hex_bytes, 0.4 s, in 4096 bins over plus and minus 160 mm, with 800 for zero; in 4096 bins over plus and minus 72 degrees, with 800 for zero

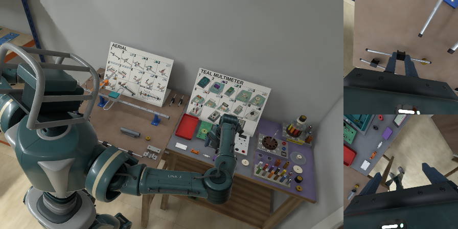R 297 873 640, 0 100 0, 59 0 -81, 110. L -431 989 940, 0 100 0, 99 0 -15, 23. Base. Camera 1056, 8 71 70, 99 -11 0

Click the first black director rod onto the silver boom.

800800800800800800000764B2D596804806644E4A800800800
